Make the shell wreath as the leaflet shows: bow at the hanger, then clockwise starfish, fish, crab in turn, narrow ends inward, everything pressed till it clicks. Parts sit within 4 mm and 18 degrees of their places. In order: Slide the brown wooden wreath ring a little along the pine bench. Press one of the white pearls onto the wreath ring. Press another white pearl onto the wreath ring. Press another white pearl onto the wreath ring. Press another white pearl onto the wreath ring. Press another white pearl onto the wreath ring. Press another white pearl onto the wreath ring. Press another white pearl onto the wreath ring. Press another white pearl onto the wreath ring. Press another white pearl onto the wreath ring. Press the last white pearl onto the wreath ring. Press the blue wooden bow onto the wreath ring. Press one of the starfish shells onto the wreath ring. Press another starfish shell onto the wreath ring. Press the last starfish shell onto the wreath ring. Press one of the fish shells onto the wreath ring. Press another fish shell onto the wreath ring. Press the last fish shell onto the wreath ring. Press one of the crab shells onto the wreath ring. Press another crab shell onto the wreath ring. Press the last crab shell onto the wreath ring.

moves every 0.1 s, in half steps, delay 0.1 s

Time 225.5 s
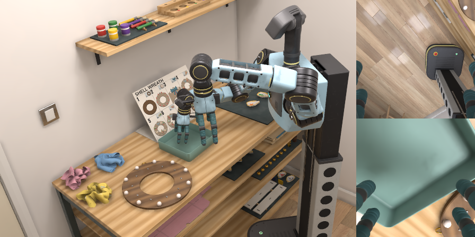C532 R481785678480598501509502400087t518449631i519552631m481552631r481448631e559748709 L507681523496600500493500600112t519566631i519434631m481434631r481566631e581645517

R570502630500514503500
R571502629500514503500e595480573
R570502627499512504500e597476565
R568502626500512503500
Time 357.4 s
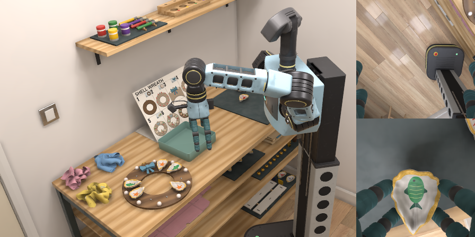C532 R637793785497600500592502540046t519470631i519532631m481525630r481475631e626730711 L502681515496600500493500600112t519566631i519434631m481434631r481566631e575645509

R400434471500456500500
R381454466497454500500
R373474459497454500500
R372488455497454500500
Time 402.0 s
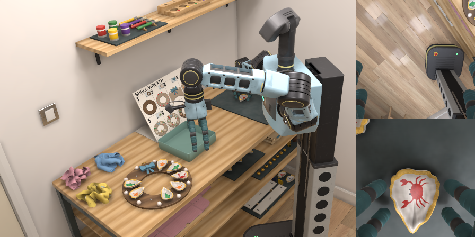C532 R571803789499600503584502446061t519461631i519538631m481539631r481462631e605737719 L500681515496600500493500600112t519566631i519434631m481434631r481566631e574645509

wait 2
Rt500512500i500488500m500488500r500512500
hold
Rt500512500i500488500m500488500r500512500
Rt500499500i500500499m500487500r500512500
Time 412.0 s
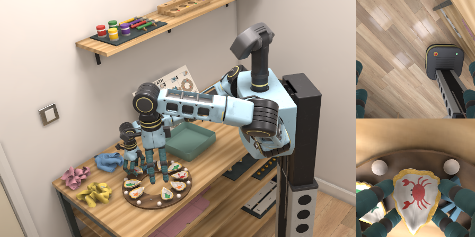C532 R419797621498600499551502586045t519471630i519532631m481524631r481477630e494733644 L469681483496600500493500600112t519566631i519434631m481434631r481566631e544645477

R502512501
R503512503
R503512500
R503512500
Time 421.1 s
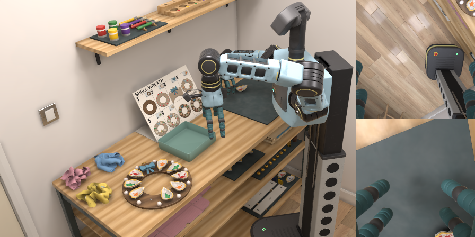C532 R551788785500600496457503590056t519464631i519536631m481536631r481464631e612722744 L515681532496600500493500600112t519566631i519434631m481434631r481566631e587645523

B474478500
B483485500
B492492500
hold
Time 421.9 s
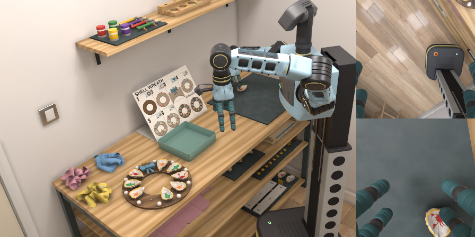C532 R559787794500600497457503590056t519464631i519536631m481536631r481464631e622722755 L523681540496600500493500600112t519566631i519434631m481434631r481566631e597645534

hold
hold
hold
R515498517500496500500
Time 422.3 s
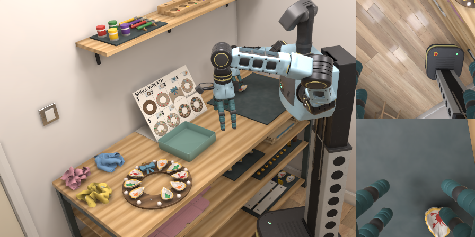C532 R559788794500600497457503590056t519464631i519536631m481536631r481464631e622722755 L523681541496600500493500600112t519566631i519434631m481434631r481566631e597645534

R530500537500492500500
R545500556500486500500
R550500563500484500500
R553502565500482500500
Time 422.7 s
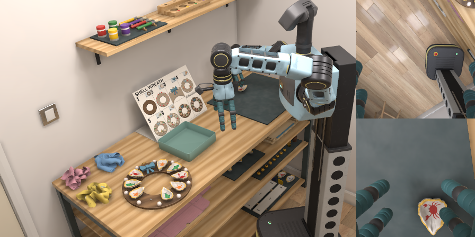C532 R565788802500600496451503587056t519464631i519536631m481536631r481464631e622721756 L524681541496600500493500600112t519566631i519434631m481434631r481566631e598645534

R553504565503482500500
R548514562503484500500
R541522554503488500500
R529520534
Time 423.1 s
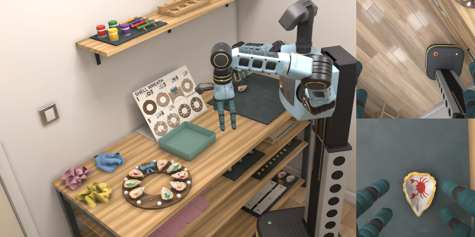C532 R573790813500600496443503582056t519464631i519536631m481536631r481464631e619720757 L523681541496600500493500600112t519566631i519434631m481434631r481566631e597645534

R515512517
hold
hold
hold
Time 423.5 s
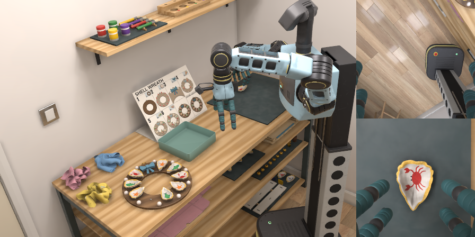C532 R575792816500600497442503581056t519464631i519536631m481536631r481464631e618720757 L523681541496600500493500600112t519566631i519434631m481434631r481566631e597645534

R504524498t500497500i500503500m500503500r500497500
R506548499
R504558498r500497500
R503548500
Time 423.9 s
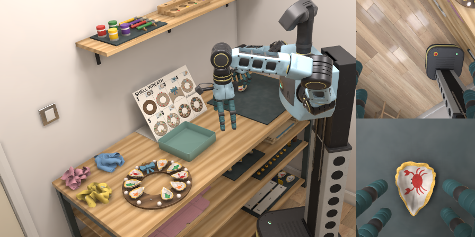C532 R575798816501600497442503582060t519462631i519538631m481538631r481462631e615722757 L523681541496600500493500600112t519566631i519434631m481434631r481566631e597645534

R501532498
R501518498
R501508498
R501502498
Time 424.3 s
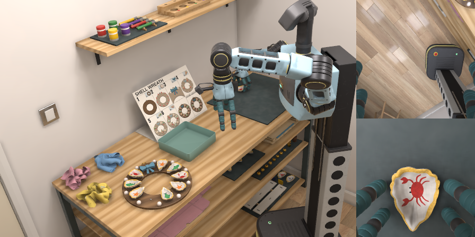C532 R575803816501600497442503581061t519461631i519538631m481539631r481462631e613724756 L523681541496600500493500600112t519566631i519434631m481434631r481566631e598645534

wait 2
Rt500512500i500488500m500488500r500512500
hold
Rt500512500i500488500m500488500r500512500
Rt500499500i500500499m500488500r500512500
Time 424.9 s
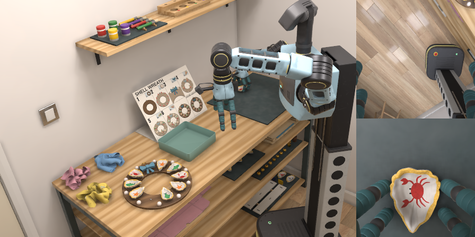C532 R575803816500600497442503581047t519469631i519533632m481530631r481470631e613724756 L523681541496600500493500600112t519566631i519434631m481434631r481566631e598645534

Rt500502499i500496499m500498499r500502499
Rt500506499i500490498m500495499r500504499
Rt500508498i500488498m500495498r500505498
Rm500494498
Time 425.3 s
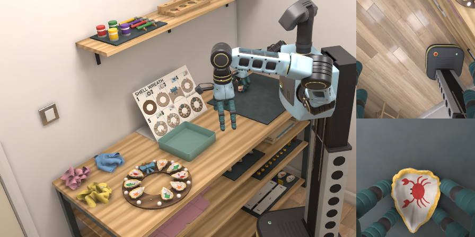C532 R575803816501600497442503581047t519469631i519532631m481525631r481475631e613724756 L523681541496600500493500600112t519566631i519434631m481434631r481566631e598645534

hold
hold
R500480500
R497460497500498500500
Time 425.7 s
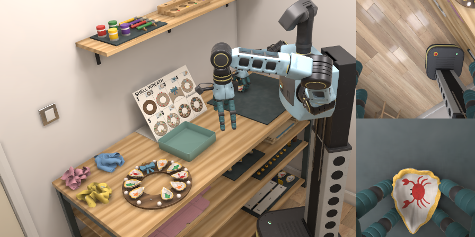C532 R575802816501600497442503581047t519470631i519532631m481525630r481476630e613724756 L523681541496600500493500600112t519566631i519434631m481434631r481566631e598645534

R493432489500496500500
R491418472500492500500
R478414444500490500500
R465420416500488500500e555504483
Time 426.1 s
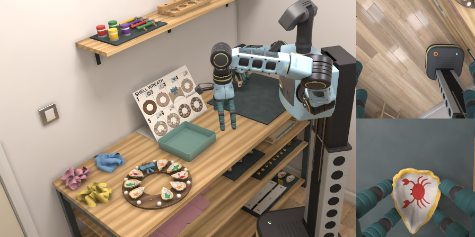C532 R573792813500600497440502580047t519470631i519532631m481525630r481476630e618722757 L523681541496600500493500600112t519566631i519434631m481434631r481566631e598645534

R454442391500486500500e543526475
R447462378500486500500e528538474
R445482371498486499500
R442492368498486499500
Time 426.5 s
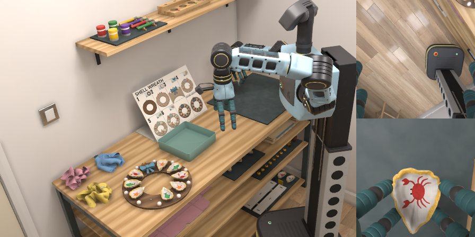C532 R565783793501600499433501574047t519470631i519532631m481525630r481476630e627726752 L523681540496600500493500600112t519566631i519434631m481434631r481566631e597645534

R444498365497484500500
R444500365497484500500
R445500364497486500500
R445502364497486500500
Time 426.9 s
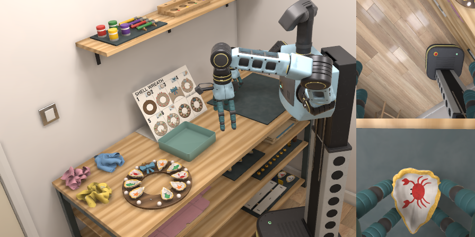C532 R556782774502600499427502569047t519470631i519532631m481525630r481476630e628728751 L523681541496600500493500600112t519566631i519434631m481434631r481566631e597645534

R445500364497486500500e471500510
R447498365496484502500e461486520
R446496367496484502500e447482524
R444498368496484502500e432482525
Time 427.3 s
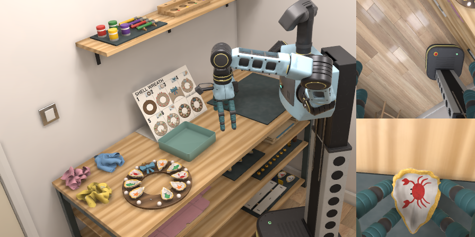C532 R546783748502600499421502561047t519470631i519532631m481525630r481476630e621727753 L523681540496600500493500600112t519566631i519434631m481434631r481566631e598645534

R441500366497486500500
R443500364497486500500
R444498365497486500500
R448498371497486500500e399522485
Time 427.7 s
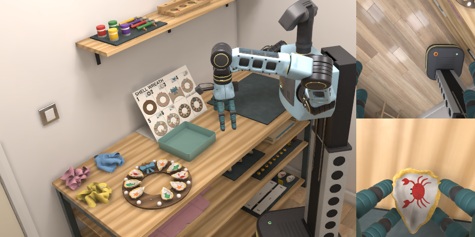C532 R536783726503600499416503554047t519470631i519532631m481525630r481476630e604724757 L523681540496600500493500600112t519566631i519434631m481434631r481566631e598645534

R446498372497486503500
R446498369497486503500
R443498367497486503500
R441498366499484502500
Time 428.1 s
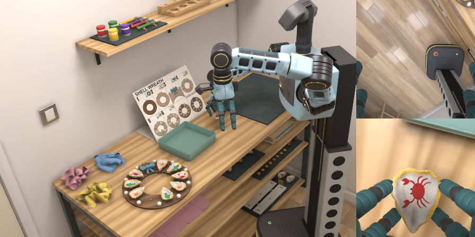C532 R529783707503600499413503549047t519470631i519532631m481525630r481476630e593731752 L523681540496600500493500600112t519566631i519434631m481434631r481566631e598645534

R440498367499484502500
R439496369499484502500
R439496369499486502500
R440494367499486502500
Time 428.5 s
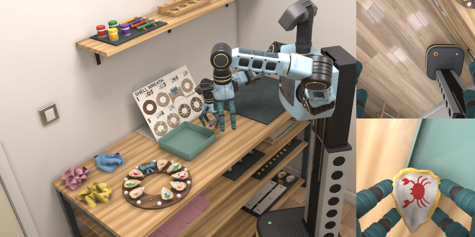C532 R517783682503600499408503540047t519470631i519532631m481525630r481476630e572743731 L523681540496600500493500600112t519566631i519434631m481434631r481566631e598645534

R440496367499486502500
R439496369497484503500
R440498370497484503500
R440498370497484503500
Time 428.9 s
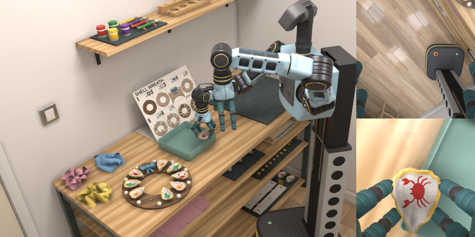C532 R506783659504600499405504532047t519470631i519532631m481525630r481476630e559743712 L523681540496600500493500600112t519566631i519434631m481434631r481566631e598645534

R445500374500486503500
R450502380500486503500
R461510399499488504500
R472516423497490503500
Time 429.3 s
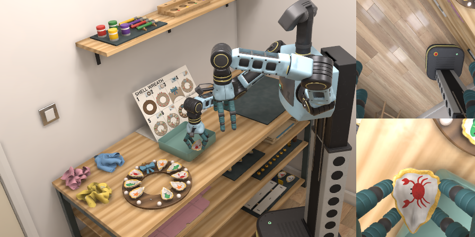C532 R498783639504600500403504524047t519470631i519532631m481525630r481476630e551737692 L523681540496600500493500600112t519566631i519434631m481434631r481566631e598645534

R485514455
hold
Rm500496499
hold
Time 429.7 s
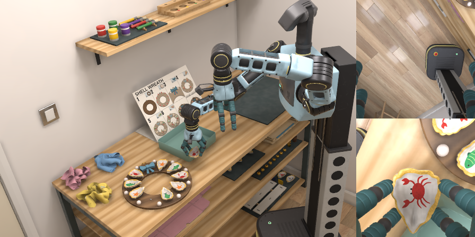C532 R496785633503600499402503521047t519470631i519532631m481525630r481476630e550734686 L523681540496600500493500600112t519566631i519434631m481434631r481566631e598644534

hold
hold
hold
hold
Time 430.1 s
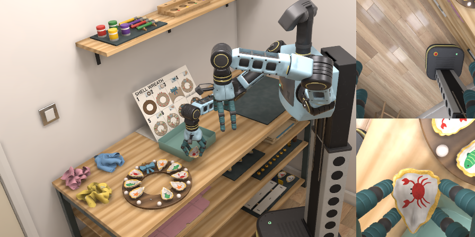C532 R496785633502600499402503521047t519470631i519532631m481525630r481476630e550735686 L523681540496600500493500600112t519566631i519434631m481434631r481566631e598645534

R502500504
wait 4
B505504500
B513511500
B522519500
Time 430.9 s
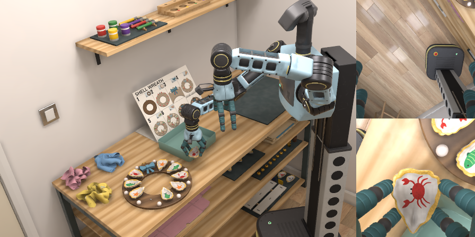C532 R495785632502600498402503521047t519470631i519532631m481525630r481476630e548735684 L523681540496600500493500600112t519566631i519434631m481434631r481566631e596645532

B531527500
B538534500
R498500496 B544539499
B548542499
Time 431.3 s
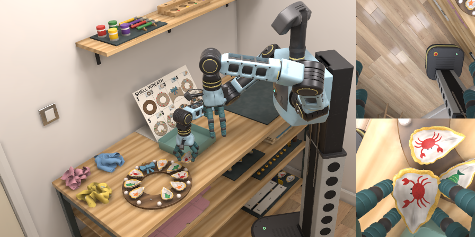C532 R484785622502600498402503521047t519470631i519532631m481525630r481476630e538734674 L512681529496600500493500600112t519566631i519434631m481434631r481566631e586645522

B551544500
B551544500
B550543500
B547540500
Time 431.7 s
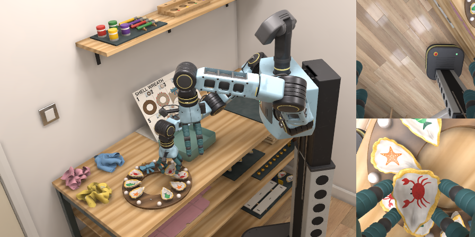C532 R462786599503600499402503521047t519470631i519532631m481525630r481476630e514735650 L490681506496600500493500600112t519566631i519434631m481434631r481566631e562645497

B542536500
B535531499
B527524499
B519516500
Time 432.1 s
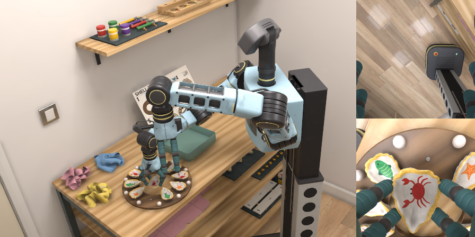C532 R448786584503600499402503521047t519470631i519532631m481525630r481476630e503735638 L476682491496600500493500600112t519566631i519434631m481434631r481566631e551644485

B509508500
hold
hold
hold
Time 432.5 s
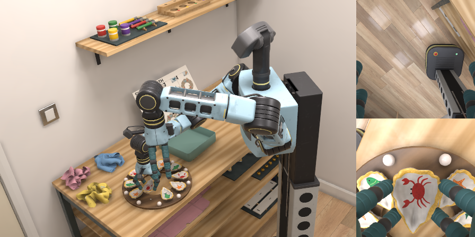C532 R444786580503600499402503522047t519470631i519532631m481525630r481476630e498735634 L471681486496600500493500600112t519566631i519434631m481434631r481566631e547644481

hold
hold
hold
hold
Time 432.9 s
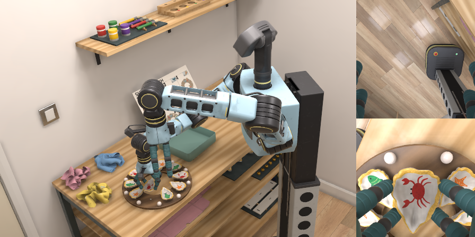C532 R444786580503600499402503522047t519470631i519532631m481525630r481476630e498735633 L471681487496600500493500600112t519566631i519434631m481434631r481566631e546645481

hold
hold
hold
hold
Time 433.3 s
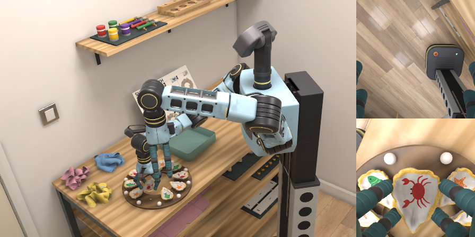C532 R444785580502600499402503522047t519470631i519532631m481525630r481476630e498735633 L472681487496600500493500600112t519566631i519434631m481434631r481566631e546645481

hold
R497514500
R494530501
R496546499
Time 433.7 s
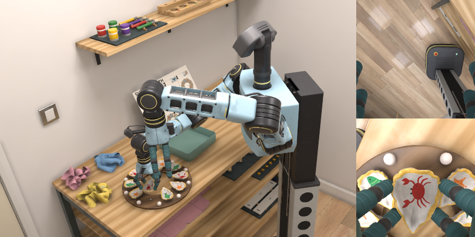C532 R444786580503600499402503522047t519470631i519532631m481525630r481476630e498735633 L472681487496600500493500600112t519566631i519434631m481434631r481566631e546645481

R497548500
R500538503
R502522501
R503508502
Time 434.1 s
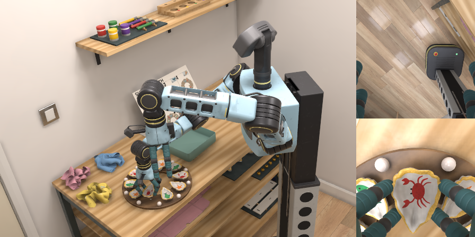C532 R443794580503600499402503522047t519470631i519532631m481525630r481476630e499735630 L472681487496600500493500600112t519566631i519434631m481434631r481566631e546645481

R503502502
hold
hold
Rt500508499i500485497m500494500r500506499
R503502502500498500500t500513497i500478494m500487497r500514496
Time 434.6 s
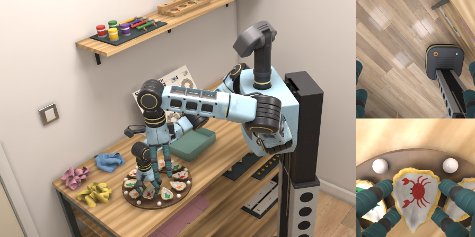C532 R443795580502600499402503522047t519470631i519532631m481525630r481476630e499735630 L472681487496600500493500600112t519566631i519434631m481434631r481566631e546645481

R503504502500496500500t500516496i500473492m500482495r500518494
R506508502
R504510501
R503512502
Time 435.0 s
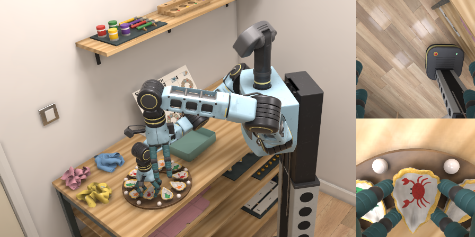C532 R443796580503600499402503520045t519470631i519532631m481523631r481477630e500736630 L472681487496600500493500600112t519566631i519434631m481434631r481566631e546645481

R503514502
R503514502
R503514502
R503512502
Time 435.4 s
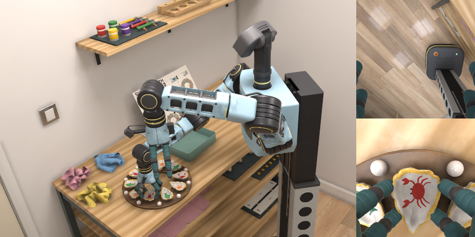C532 R443799580503600499402503520045t519470631i519532631m481523631r481477630e500736630 L472681487496600500493500600112t519566631i519434631m481434631r481566631e546645481

R502510504
R500508503
R500508503
R500508503
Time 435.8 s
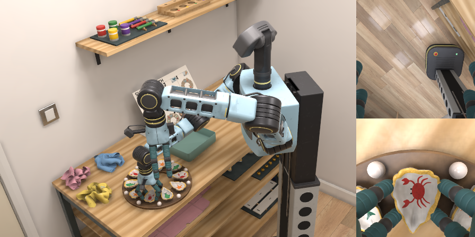C532 R443801580503600499402503520045t519470630i519532631m481523631r481477630e500736629 L472681487496600500493500600112t519566631i519434631m481434631r481566631e546645481

R503508502
R503508502
R503510502
R502498501
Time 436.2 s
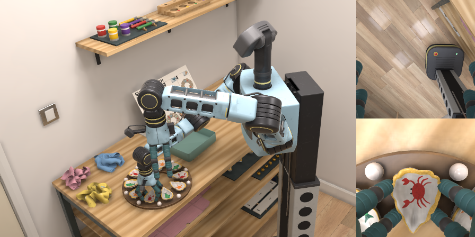C532 R443802580502600498402503520045t519471630i519532631m481523631r481477630e500736629 L472681487496600500493500600112t519566631i519434631m481434631r481566631e546644481

R502498504500500500500
hold
hold
hold
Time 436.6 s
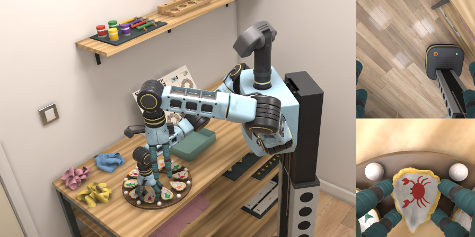C532 R443802580502600498402503520045t519471630i519532631m481523631r481477630e500736629 L472681487496600500493500600112t519566631i519434631m481434631r481566631e546645481

hold
R503498502t499513497i501479494m501486495r501513496
Rt500505500i500492499m500495499r500505499
R502496501t500499500i500501500m500501500r500499500
R502492501t500497500i500503500m500503500r500497500
R502478501t500495500i500505500m500505500r500495500
R502460501t500494500i500506500m500512500r500489500
R503442502i500503500m500510500
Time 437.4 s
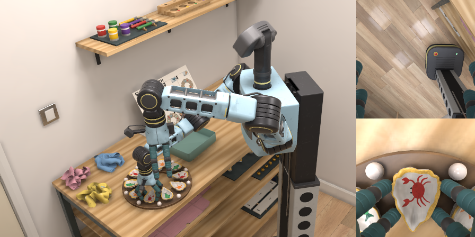C532 R443800580502600498402503520052t519467631i519535631m481526631r481474630e500736629 L472681487496600500493500600112t519566631i519434631m481434631r481566631e546645481

R502434501t500499500i500499500m500507500
R502448501
Rr500499501
hold
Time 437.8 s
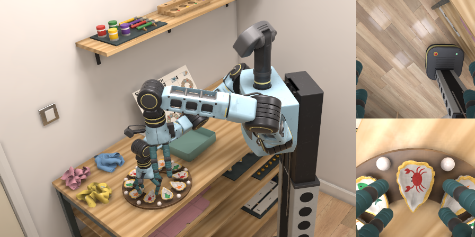C532 R443790579502600498402502520057t519464631i519536631m481535631r481465630e499735631 L472681487496600500493500600112t519566631i519434631m481434631r481566631e546645481

hold
hold
R498468499t499488500i500512500m500512500r500488500
R492438497t499476500i500524500m500524500r500476500
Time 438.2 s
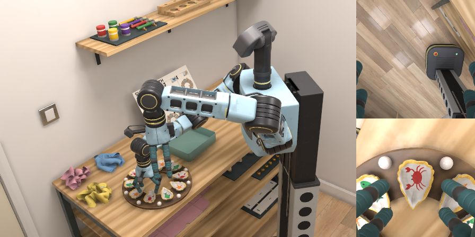C532 R443789579503600499402503520059t519462631i519537631m481537631r481463631e499735631 L472681487496600500493500600112t519566631i519434631m481434631r481566631e546645481

R487414494t500477501i500527500m500527500r500473500
R485408493t500483500
R482406493t500492500
R482408493
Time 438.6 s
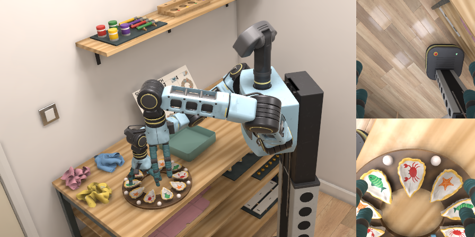C532 R440774578502600498402503520110t519437631i519563631m481563631r481437632e495729629 L472681487496600500493500600112t519566631i519434631m481434631r481566631e546645481

R482408493498500499500
R488414493
R492440497
R497468500
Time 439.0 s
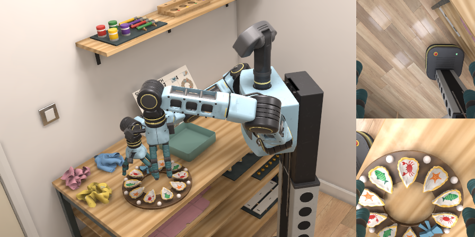C532 R437761577503600498402503520112t518436631i519564631m481564631r481436631e493723627 L472681487496600500493500600112t519566631i519434631m481434631r481566631e546645481

hold
hold
hold
hold
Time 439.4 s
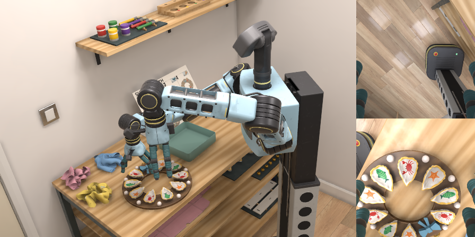C532 R437759576503600498402503520112t518436631i519564631m481564631r481436631e492720626 L472681487496600500493500600112t519566631i519434631m481434631r481566631e546645481

hold
hold
hold
hold
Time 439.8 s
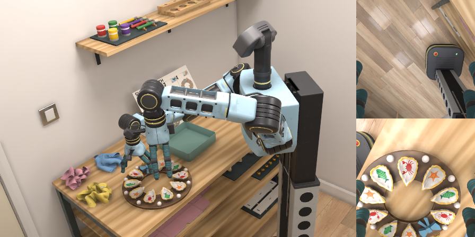C532 R437759576503600498402503520112t518436631i519564631m481564631r481436631e492720626 L472681487496600500493500600112t519566631i519434631m481434631r481566631e546645481

hold
hold
hold
hold
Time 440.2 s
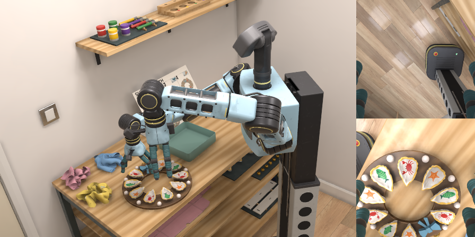C532 R437759576503600498402503520112t518436631i519564631m481564631r481436631e492720626 L472681487496600500493500600112t519566631i519434631m481434631r481566631e546645481

done
